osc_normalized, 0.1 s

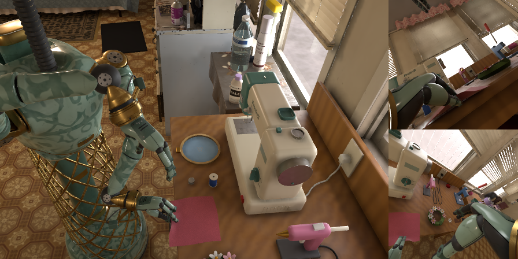R 455 -13 314, 0 0 -100, 100 0 0, 81, tips 13 -10 103, 18 89 104, 3 90 105. L 461 24 13, 74 22 -63, -48 -48 -73, 0, tips 13 -35 106, 14 -47 107, 5 -37 63. Camera 767 -274 808, -44 56 -70, 77 64 2

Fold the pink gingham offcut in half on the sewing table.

[0.000, 0.000, 0.000, 0.000, 0.000, 0.000, -1.00, 0.000, 0.000, 0.000, 0.000, 0.000, 0.000, 0.000, 0.000, 0.000, 0.005, 0.002, 0.020, -0.059, 0.055, 0.014, 0.99, 0.006, -0.026, -0.013, 0.006, 0.029, -0.012, 0.000, 0.000, -0.012]
